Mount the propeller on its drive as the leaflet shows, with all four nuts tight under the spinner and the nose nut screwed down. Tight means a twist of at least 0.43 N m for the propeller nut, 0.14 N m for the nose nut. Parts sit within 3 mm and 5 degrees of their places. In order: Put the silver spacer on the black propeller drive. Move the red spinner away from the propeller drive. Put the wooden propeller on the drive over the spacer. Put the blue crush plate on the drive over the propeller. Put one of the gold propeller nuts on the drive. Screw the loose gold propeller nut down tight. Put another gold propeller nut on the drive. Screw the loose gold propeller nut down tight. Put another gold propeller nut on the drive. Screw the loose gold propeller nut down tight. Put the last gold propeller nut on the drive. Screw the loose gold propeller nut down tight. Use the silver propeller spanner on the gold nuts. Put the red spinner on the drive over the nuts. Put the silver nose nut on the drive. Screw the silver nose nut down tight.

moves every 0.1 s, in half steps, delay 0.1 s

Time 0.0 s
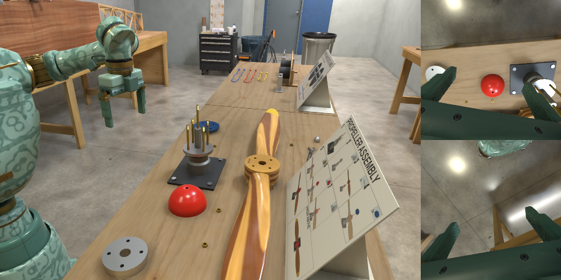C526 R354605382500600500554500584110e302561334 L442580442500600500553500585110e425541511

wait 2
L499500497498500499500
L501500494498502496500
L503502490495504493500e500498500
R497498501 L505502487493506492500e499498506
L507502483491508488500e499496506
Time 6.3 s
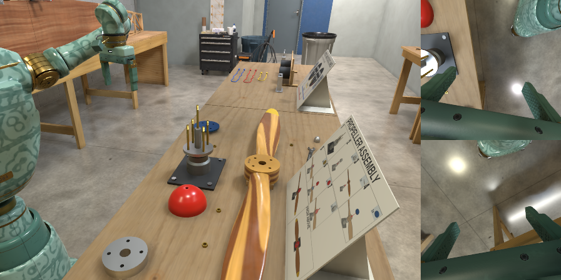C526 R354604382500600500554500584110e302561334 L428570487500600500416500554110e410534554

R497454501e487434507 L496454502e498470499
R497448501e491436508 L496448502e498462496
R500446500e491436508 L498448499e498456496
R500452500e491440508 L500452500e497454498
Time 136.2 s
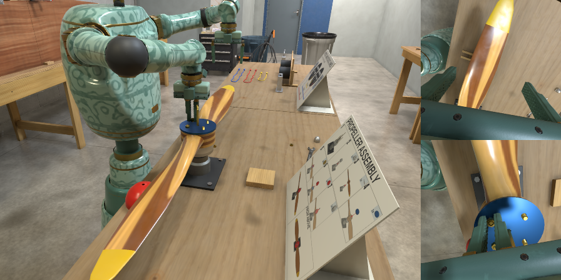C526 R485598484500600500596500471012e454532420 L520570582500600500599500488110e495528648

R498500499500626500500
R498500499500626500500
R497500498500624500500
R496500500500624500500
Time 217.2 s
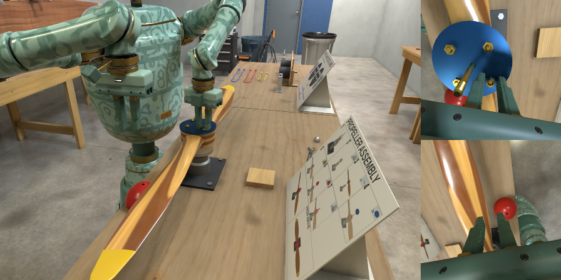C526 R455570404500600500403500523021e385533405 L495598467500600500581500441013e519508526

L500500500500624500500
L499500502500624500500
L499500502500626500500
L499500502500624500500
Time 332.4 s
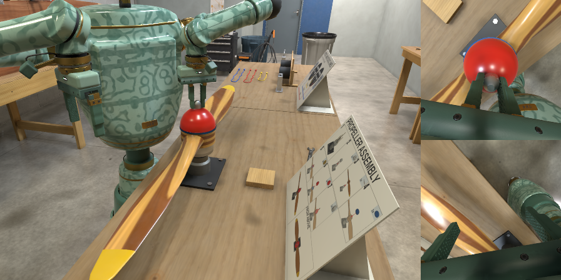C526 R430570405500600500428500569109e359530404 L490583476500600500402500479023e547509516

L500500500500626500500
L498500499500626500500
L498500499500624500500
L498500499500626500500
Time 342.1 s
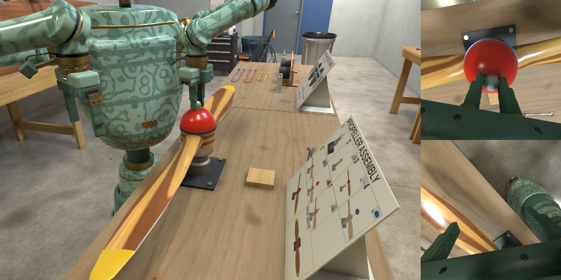C526 R430570405500600500428500569109e359530404 L490583475500600500560500580024e544502516

hold
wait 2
L500500500500534500500
L500498500500568500500
L500498500500584500500e493488501
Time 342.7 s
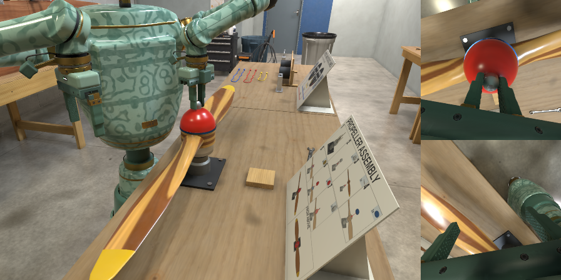C526 R430570405500600500428500569109e359530404 L490583475500600500572500569024e544502517

L500500500500580500500
L499500502500554500500
L499500502500524500500
hold
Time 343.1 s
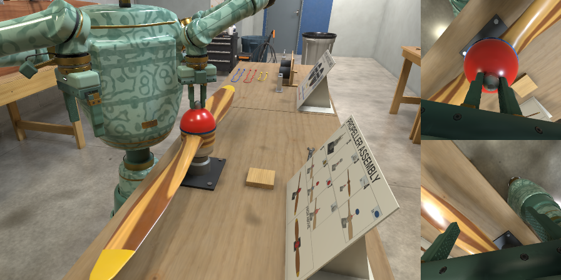C526 R430570405500600500428500569109e359530404 L490583475500600500595500532025e543501517

hold
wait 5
L499500502500534500500
L499500502500568500500
L499500502500586500500
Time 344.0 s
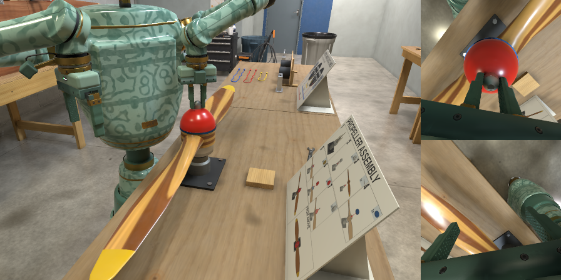C526 R430570405500600500428500569109e359530404 L490583475500600500599500516025e543500517

L500500500500580500500
L500500500500552500500
L500500500500524500500
hold
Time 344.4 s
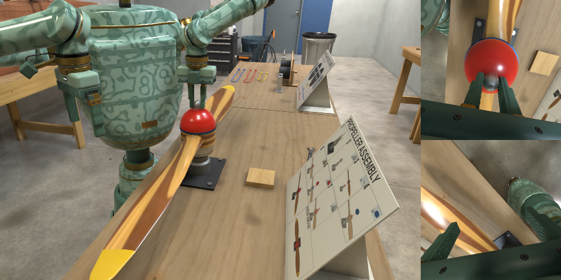C526 R430570405500600500428500569109e359530404 L490583475500600500596500474024e543500517

hold
L499500502500502500515
L499500502500502500509
hold
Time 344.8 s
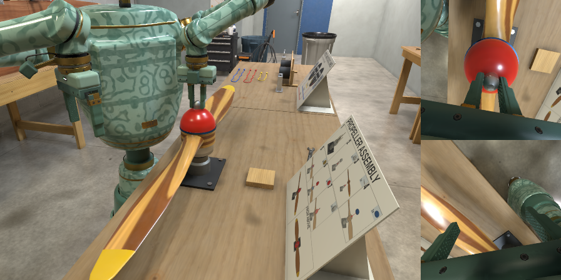C526 R430570405500600500428500569109e359530404 L490583475500600500596500471027e543500517

hold
L500498500500502500540
L500490500500500500540
L502482501500498500540
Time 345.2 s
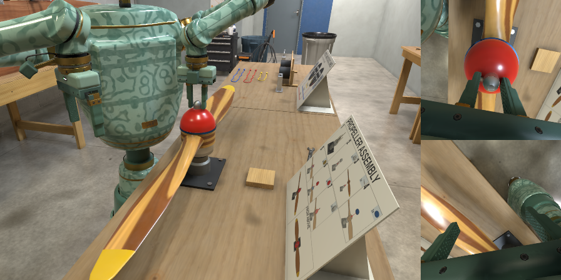C526 R430570405500600500428500569109e359530404 L490583475500600500596500470036e543500517

L511474504500488500540
L525468505498474499534
L549468507498450499500
L571472508500430500500
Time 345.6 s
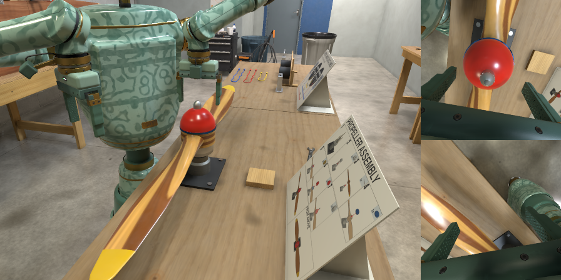C526 R430570405500600500428500569109e359530404 L493579476500600500598500479110e544498521

L592478513502410501500e524502576
L602482514501398498500
L608484517501394498500
L608486515501394498500
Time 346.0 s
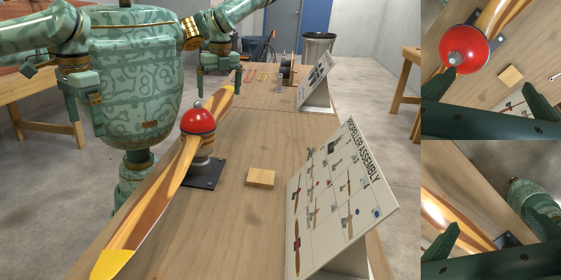C526 R430570405500600500428500569109e359530404 L510574478499600500592501539110e549499536

L599488512500404500500
L584490510501418498500
L561492507501440498500e509520528
L538494506501460498500e507518516
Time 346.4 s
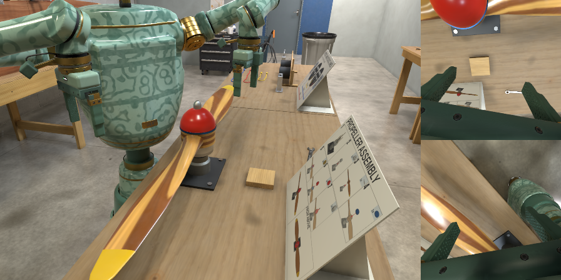C526 R430570405500600500428500569109e359530404 L532571481499600500542500591110e553504550

L519498504501480498500
hold
hold
L500498500
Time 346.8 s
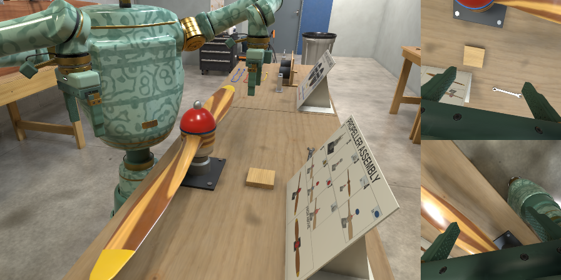C526 R430570405500600500428500569109e359530404 L536571481499600500529500596110e553505551

hold
hold
hold
hold
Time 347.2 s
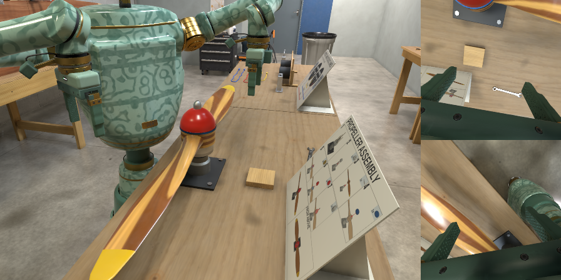C526 R430570405500600500428500569109e359530404 L536570481500600500530500596110e553505551

hold
hold
hold
hold
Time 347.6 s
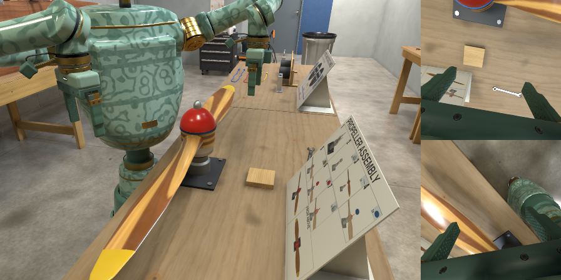C526 R430570405500600500428500569109e359530404 L536570481500600500530500596110e553505551

done
